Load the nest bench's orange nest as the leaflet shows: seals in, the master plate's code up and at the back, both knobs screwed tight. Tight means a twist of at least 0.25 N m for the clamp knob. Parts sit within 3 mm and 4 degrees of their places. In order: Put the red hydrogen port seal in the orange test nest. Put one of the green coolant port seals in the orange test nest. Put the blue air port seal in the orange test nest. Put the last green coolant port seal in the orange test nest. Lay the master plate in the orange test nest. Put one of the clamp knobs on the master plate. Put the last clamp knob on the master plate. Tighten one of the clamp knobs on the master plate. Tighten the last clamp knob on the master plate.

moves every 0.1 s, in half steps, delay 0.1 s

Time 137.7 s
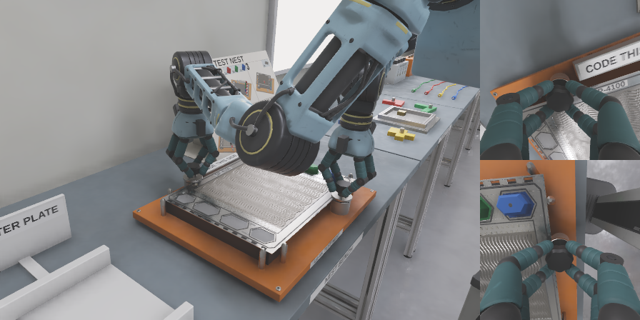C524 R559589422500600500568500427015t519484630i519515629m481514629r481485630e601515484 L478589438500600500591500542015t519515629i519484630m481485630r481514630e516544371

R505498502500630500500 L503496501500638500500
R505498502500630500500 L504496503500638500500
R505498502500628500500 L504496503502636499500
R504498500500628500500 L504496503502632499500
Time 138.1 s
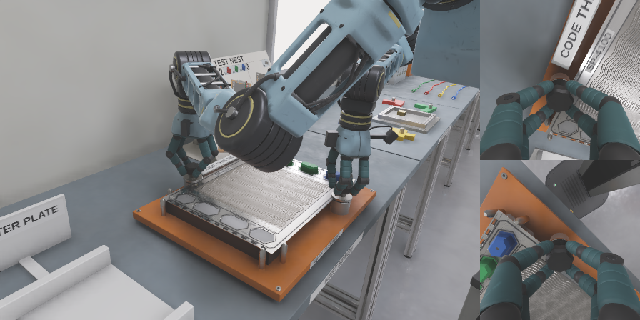C524 R559589422500600500500500400015t519484630i519515629m481515629r481485630e605522483 L478589438500600500594500465015t519515629i519484630m481485629r481514630e509539368

R504498500500628500500e523536483 L505496502500614500500
R506498499500626500500 L505496502500592500500
R506498499501608502500 L505496502500576500500
R506498499501588502500 L505496502500568500500
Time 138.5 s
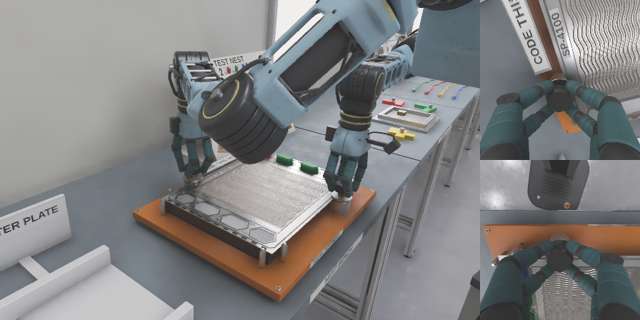C524 R559589422500600500433500426015t519484630i519515629m481515629r481485630e609529480 L478589438500600500550500414015t519515629i519484630m481485629r481515630e504535365

R506498499500572500500 L505496502500566500500
R506498499500566500500 L505496502500564500500
R506498499500564500500 L505496502500564500500
R506498499500564500500 L505496502500564500500
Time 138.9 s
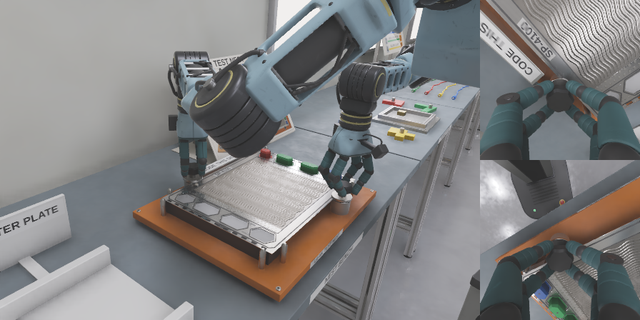C524 R559589423500600500406500465015t519484629i519515629m481515629r481485630e613533477 L478589438500600500514500401015t519515629i519484630m481485629r481515630e502532365

R506498499500564500500 L505496502500566500500
R506498499500564500500 L505496502501566502500
R506498499501564502500 L505496502501566502500
R506498499501564502500e512516484 L505496502500564500500
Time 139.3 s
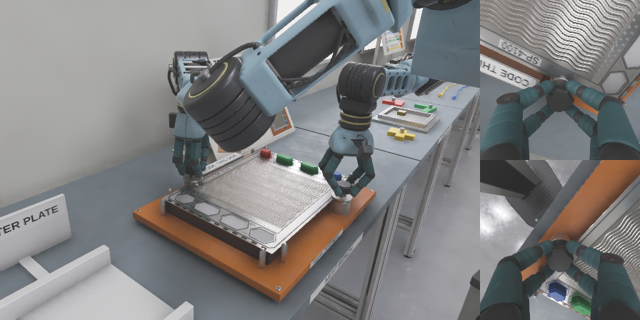C524 R559589423500600500400500502015t519484629i519515629m481515629r481485630e615537475 L478589438500600500476500403015t519515629i519484630m481485629r481515630e500530364

R506498499501564502500 L505496502500564500500
R504498500498562501500 L504496500500562500500m500517493
R504498500498550501500 L506496499500552500500
R504498500500538500500 L506496499500540500500
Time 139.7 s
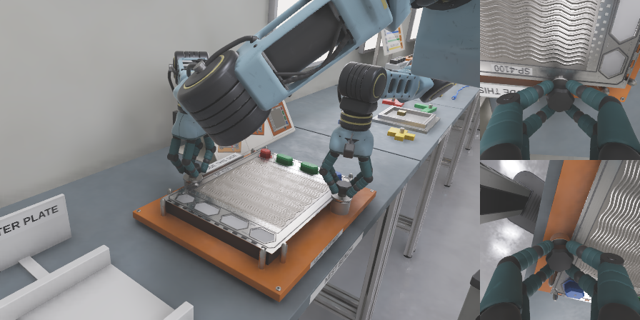C524 R559589423500600500407500538015t519484629i519516629m481515629r481485630e618540472 L478589438500600500443500418015t520515629i519484630m481486629r481515630e498528364

R504498500500494500500 L504498500500494500500
hold
hold
hold
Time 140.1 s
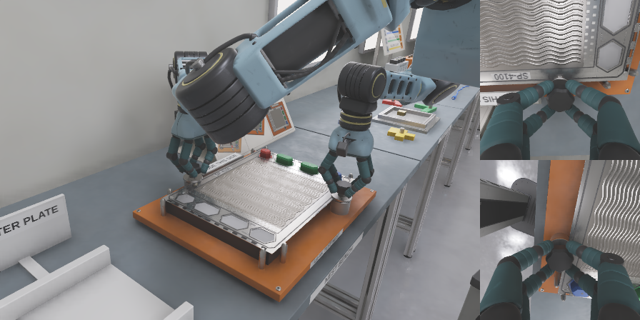C524 R559589423500600500411500545015t519484629i519516629m481515629r481485630e618541471 L478589438500600500437500422014t520515629i519484630m481487630r481514630e498528364

hold
R504498500500518500500
R504498500500540500500
R504498500500558500500
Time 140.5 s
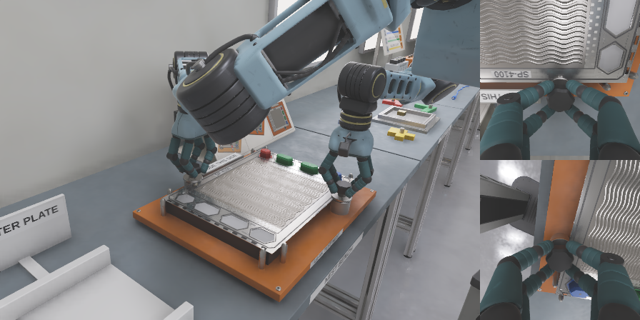C524 R559589423500600500411500545015t519484629i519516629m481515629r481485630e618541471 L478589438500600500438500421014t520515629i519485630m481486630r481514630e498528364

R504498500501564502500
R504498500501566502500
R504498500501566502500
R504498500500566500500e511514478
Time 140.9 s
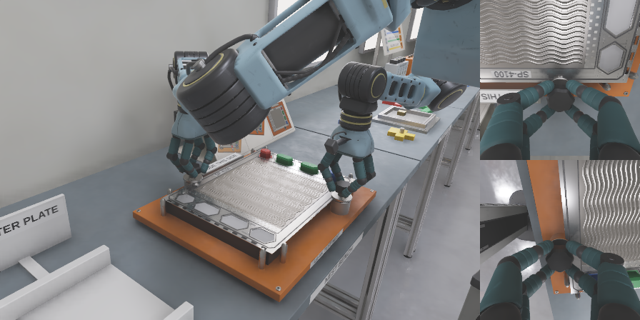C524 R559589423500600500431500573015t519484629i519516629m481515629r481485630e621544467 L478589438500600500438500421014t520515629i519485630m481486630r481514630e498528364

R504498500500566500500
R504498500500566500500
R504498500500566500500
R503498501501566502500
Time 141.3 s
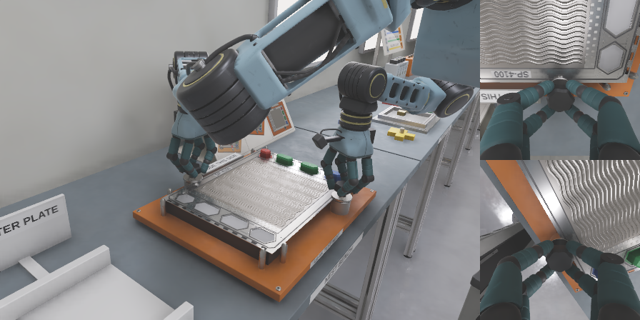C524 R559589423501600500463500593015t519484629i519515629m481515629r481485630e623546463 L478589438500600500438500421014t520515629i519485630m481486630r481514630e498528364

R503498501501566502500
R503498501501566502500
R503498501500566500500
R503498501500566500500e509510470
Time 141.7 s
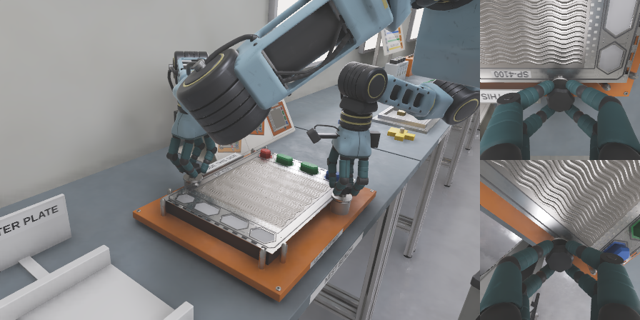C524 R559589423500600500500500600015t519484629i519515629m481515629r481485630e626549458 L478589438500600500438500421014t520515629i519485630m481486630r481514630e498528364

R503498501500564500500i501484493m501482492r501518492
R504498500501554502500
R504498500501540502500
R503500501500488500500 L504498500500500500500
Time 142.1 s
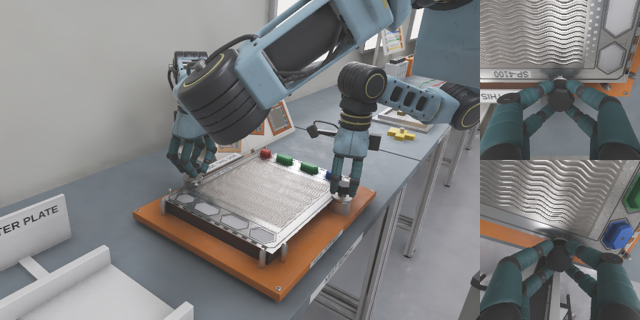C524 R559589423500600500535500594014t519484629i519514629m481514629r481485630e628551453 L478589438500600500438500421014t520515629i519485630m481486630r481514630e498528364

hold
hold
Ri501484493m501483492r501519491
hold
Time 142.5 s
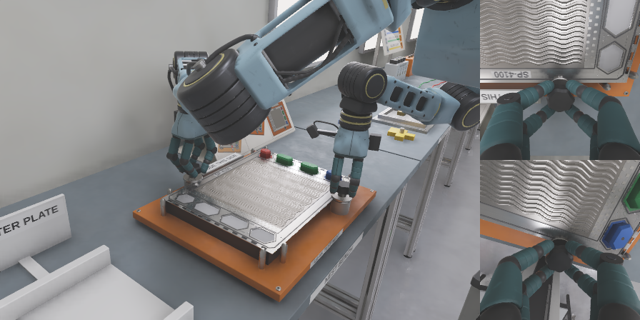C524 R559589423501600500531500595014t520485629i519515629m481513629r481485630e628551453 L478589438500600500438500421014t520515629i519485630m481486630r481514630e498528364

R503498501500504500500 L504498500500504500500i501520490m501516492r501479489
R503498501500518500500 L504498500500514500500i501520490m501516492r501479489
R503498501500530500500 L504498500500524500500i501520490m501516492r501479489
R503498501500540500500 L503498501500532500500i501521491m501516493r501479490
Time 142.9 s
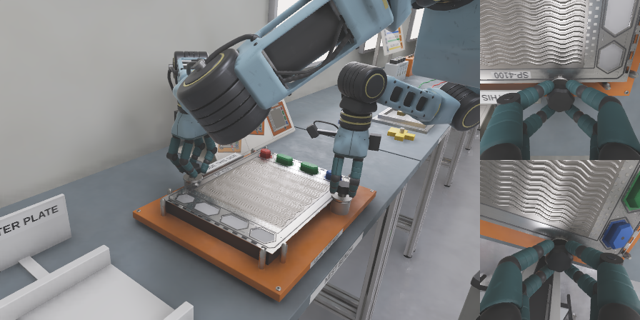C524 R559589423501600500534500594014t520485629i519515629m481513629r481485630e628551453 L478589438500600500436500423014t520515629i519484630m481487629r481514630e498528364

R503498501500538500500 L503498501500532500500t498490496i501521490m501515493r501479489
R503498501500528500500 Li501521490m501516493r501479489
Li501521490m501516493r501479489
Li501521490m501516493r501479489
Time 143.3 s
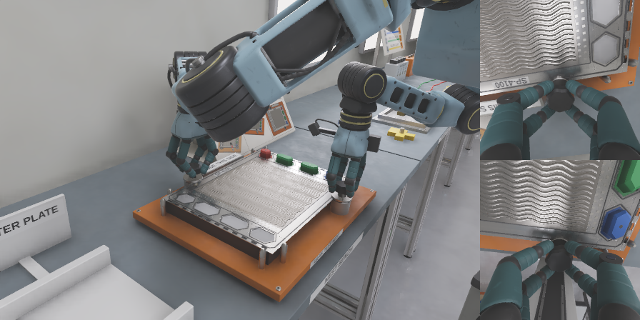C524 R559589423501600499551500586014t519484629i519514629m481514629r481485630e629551449 L478589438501600500425500434014t520515629i519484630m481487629r481514630e497527364

Li501521491m501516493r501479490
Li501521491m501516493r501479490
L503498501501502502500i501521490m501516493r501479489
R503498501500516500500 L503498501501512502500i501521490m501516493r501479490
R503498501500530500500e501502490 L503498501501526502500i501521490m501516493r501479490
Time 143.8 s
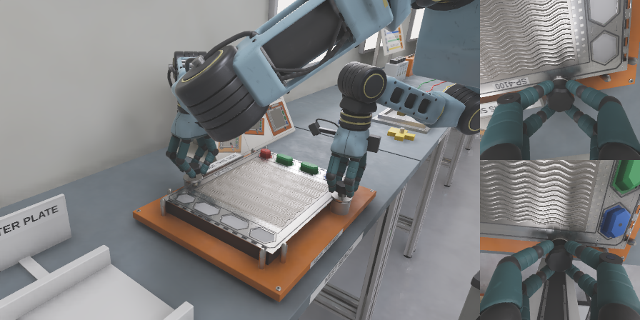C524 R559589423501600499553500585014t519484629i519514629m481514629r481485630e629552449 L478589438500600500423500436014t520515629i519484630m481487629r481514630e497527364

R503498501500532500500 L503498501500538500500i501521490m502516493r501479489
L503498501500544500500i502521490m502516493r501479489
Rm500482491r500517492 L503498501500546500500i502521490m502516493r502479489
L503498501500546500500i502521490m502516493r502479489
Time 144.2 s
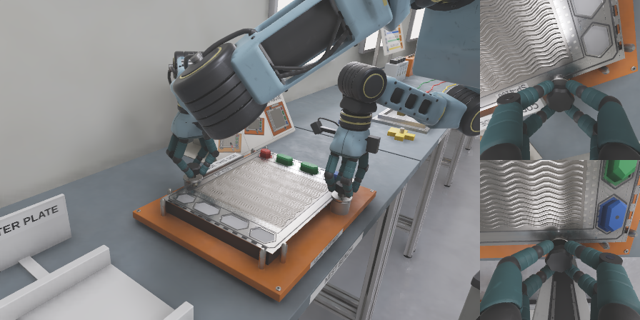C524 R559589423501600499563500578013t519484629i519514629m481514629r481486630e629552448 L478589438500600500412500453014t520515629i519484630m481487629r481514630e497526364

L503498501500536500500i502521490m502516493r502479489
Li502521490m502516493r502479489
Li502521490m502516493r502479489
Li502521490m502516493r502479489
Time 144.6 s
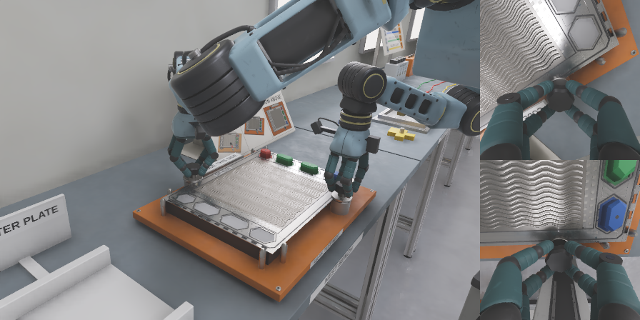C524 R559589423501600499563500578013t519484629i519514629m481514629r481486630e629552448 L478589438501600500405501470014t520515629i519484630m481487629r481514630e496525364

Li502521490m502516493r502479489
Li502521490m502516493r502479489
L503498501501506502500i502521490m502516493r502479489
L503498501501520502500i502521490m502516493r502479489
L503498501500534500500i502521490m502516493r502479490
L503498501500542500500i502521490m502516493r502479490
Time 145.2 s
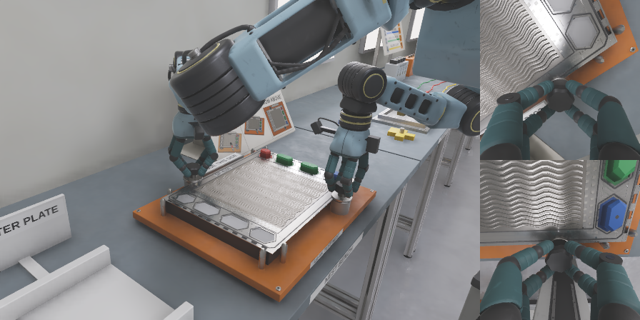C524 R559589423501600499563500578013t519484629i519514629m481514629r481486630e629552448 L478589438500600500403500476014t520515629i519484630m481487629r481514630e496525364

L503498501500546500500i502521490m502516493r502479489
L503498501501546502500i502521490m502516493r502479490
L503498501500542500500i502521490m502516493r502479490
L503498501500528500500i502521490m502516493r502479490
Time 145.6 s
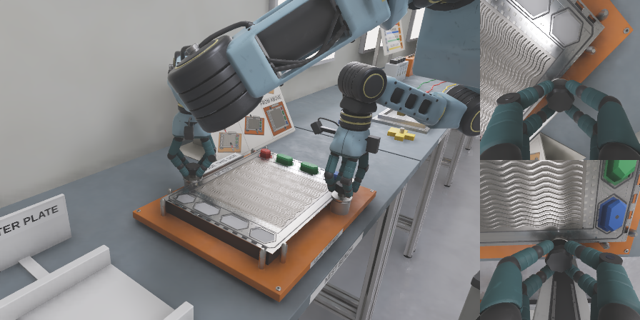C524 R559589423501600499563500578013t519484629i519514629m481514629r481486630e629552448 L478589438500600500400500501014t520515629i519484630m481487629r481514630e495524364

Li502521490m502516493r502478489
Li502521490m502516493r502478489
Li502521490m502516493r502478489
Li502521490m502516493r502478489
Li502521490m502516493r502478489
L503498501500512500500i502521490m502516493r502478489
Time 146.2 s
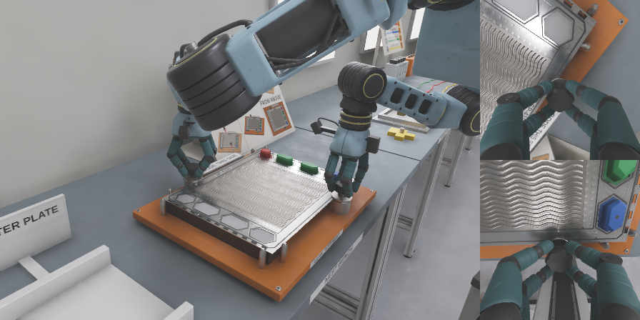C524 R559589423501600499563500578013t519484629i519514629m481514629r481486630e629552448 L478589438500600500400500510014t520515629i519484630m481487629r481514630e495523364

L503498501500528500500i502521490m502516493r502478489
L503498501501540502500i502521490m502516493r502478489
L503498501501546502500i502521490m502516493r502478489
L503498501501548502500t498491497i502521490m502515493r502478489
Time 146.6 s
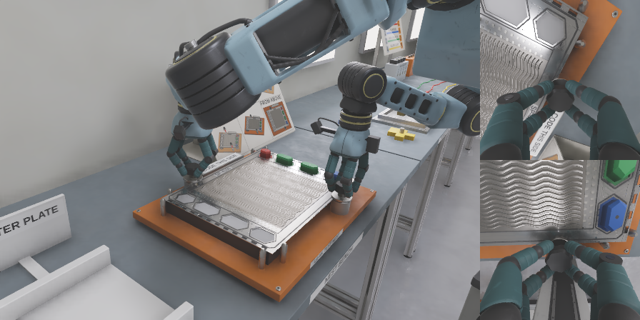C524 R559589423501600499563500578013t519484629i519514629m481514629r481486630e629552448 L478589438500600500403500524014t520515629i519484630m481487629r481514630e494523364

L503498501500546500500i502522490m502515493r502478489
L503498501500536500500i502522489m502515493r502478489
Li502522489m502515493r502478489
Li502522489m502515493r502478489
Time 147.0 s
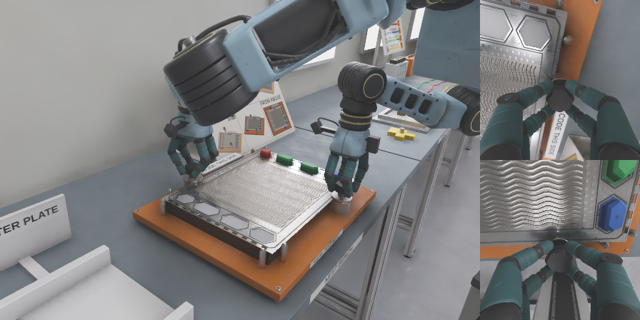C524 R559589423501600499563500578013t519484629i519514629m481514629r481486630e629552448 L478589438500600500411500545014t520514629i519484630m481487629r481514630e494522364

Li502522489m502515493r502478489
Li502522489m502515493r502478489
Ri499485493m499482491r499517492 Li502523489m502515493r502478489
Rt500507497i499491496m499489495r499510496 Lt499495498i502514494m502509496r502486494
Rt500501499i500498499m500498499r500502499 L503496501t500499499i500502499m500502499r500498499
Rt500498500i500502500m500502500r500498500 Lt500502500i500498500m500498500r500502500
Rt500497500i500504500m500503500r500496500 Lt499504500i500497500m500496500r500504500
R503490501500506504500t500492501i500510501m500509501r500490501 L502490499504504503500t499509501i500493500m500491501r500508500
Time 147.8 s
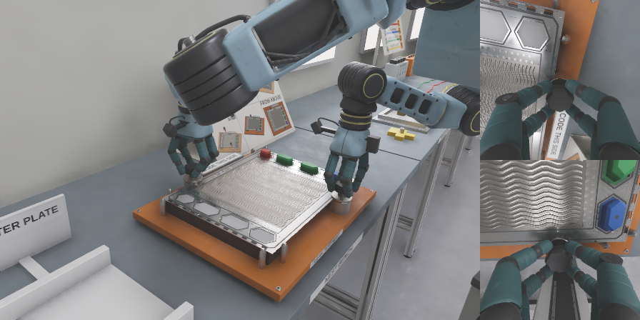C524 R560589423501600499563500577016t520482629i519514629m481515629r481485630e629552448 L478589438500600500412500547016t521514629i519482630m481486629r481516630e494522364

R503470501500504512500t499477501i500526502m500525501r500474501 L504474498507502508500t499524501i500478500m500475501r500523501
R506446503495502521500t499473500i500529501m500525501r500468499 L503452496513502516500t498530500i500473500m500467500r500525501
R518426508493502529500t499483501i500519501r500479500 L498432492521500522500t499519500i500482500m500478500r500519500
R537420521491502537500t500495500m500509500r500493500 L488422482527500528500t499507500i500492500m500491500r500509500
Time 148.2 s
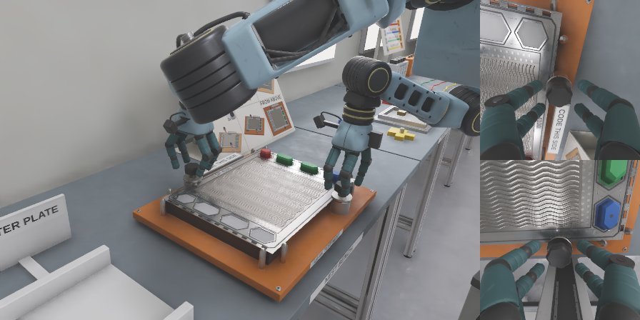C524 R559585423496600498565504576057t519462631i519535631m481534631r481464631e631552448 L478585438496600503412495548056t519537631i519464631m481466631r481534631e493520361

R561430540491502542500e604502548 L466428464532500533500t500499501i500499500
R574444551493500541500e628492558 L445438450533500535500
R572458552494500535500 L433448441532500533500m500501500r500501500
R559468541496498525500 L434456443529500532500
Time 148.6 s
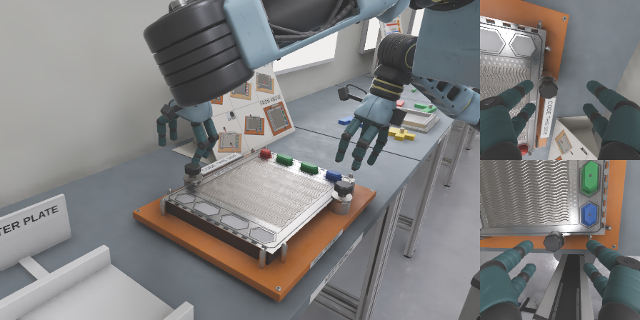C524 R566573428473596493562522575070t519457631i519543631m481542631r481456631e646553455 L473574434479596520415472545070t519543631i519457631m481456631r481542631e492511347

R537482525497498515500 L443464449524502528500
L456472462518502520500
L476484477510502510500
hold
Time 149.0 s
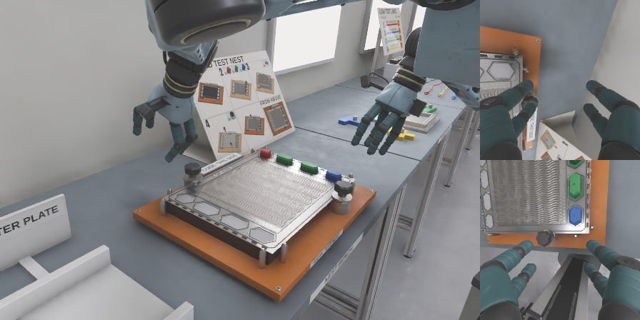C524 R574569433462592491559531575070t519457631i519543631m481543631r481457631e660550460 L462567425464587534422452539070t519543631i519457631m481457631r481543631e493494335

hold
hold
hold
hold
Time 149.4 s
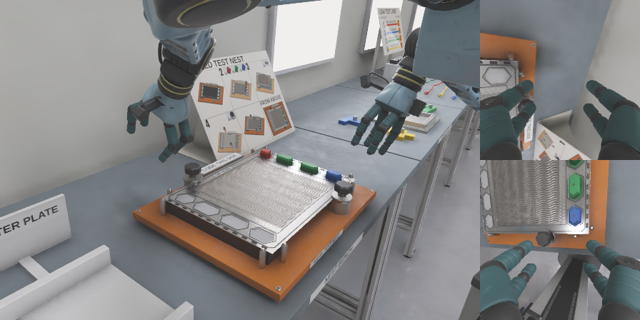C524 R573569434462592491559531575070t519457631i519543631m481543631r481457631e661550460 L460566424462585536423450539070t519543631i519457631m481457631r481543631e493492334

hold
hold
hold
hold
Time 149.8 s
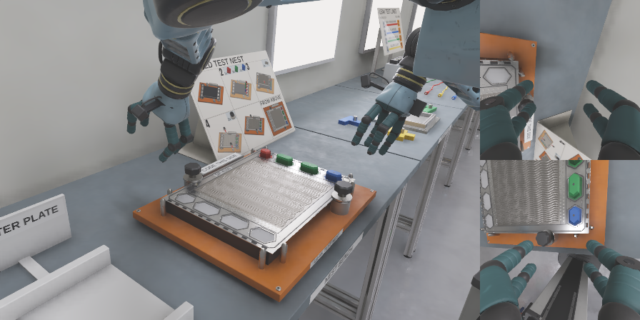C524 R574569433462592491559531575070t519457631i519543631m481543631r481457631e661550460 L461566424462586536423450539070t519543631i519457631m481457631r481543631e493492334

hold
hold
hold
hold
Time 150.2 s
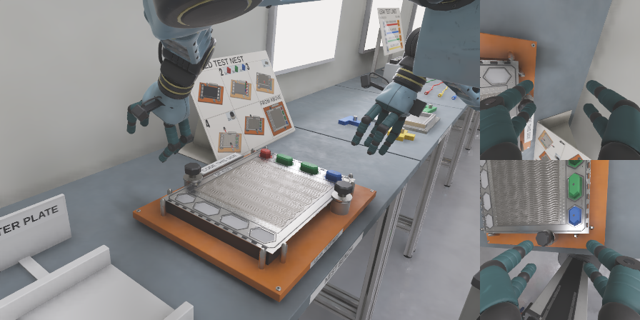C524 R573569433462592491559531575070t519457631i519543631m481543631r481457631e661550460 L461566424462586536423450539070t519543631i519457631m481457631r481543631e493492334

done
